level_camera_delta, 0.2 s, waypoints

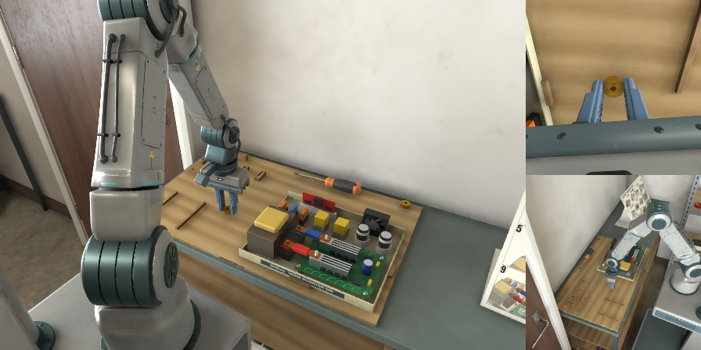R -106 655 790, 0 100 0, -92 0 40, 24. Base. Camera 702, -1 57 82, 100 2 0

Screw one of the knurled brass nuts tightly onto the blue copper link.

R501497499500497500476 B500500500
